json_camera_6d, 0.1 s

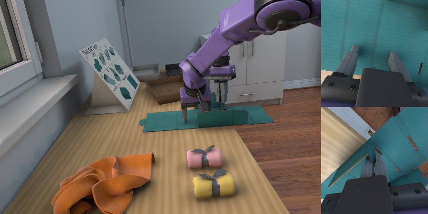R 226 -31 985, 10 96 26, 81 7 -58, 9. L 123 35 925, 11 71 69, 99 -8 -7, 65. Base. Camera 1172, -11 -93 -35
{"right": {"position": [0.226, -0.031, 0.985], "rotation": [0.576, -0.266, 0.773, 0.811, 0.069, -0.580], "gripper": 0.009}, "left": {"position": [0.123, 0.035, 0.925], "rotation": [-0.005, -0.699, 0.715, 0.994, -0.083, -0.074], "gripper": 0.065}, "base": [0.000, 0.000, 0.000]}

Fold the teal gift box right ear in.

{"right": {"position": [0.220, -0.030, 0.989], "rotation": [0.715, -0.245, 0.655, 0.692, 0.116, -0.712], "gripper": 0.009}, "left": {"position": [0.124, 0.041, 0.927], "rotation": [-0.005, -0.694, 0.720, 0.994, -0.084, -0.074], "gripper": 0.065}, "base": [0.000, 0.000, -0.001]}
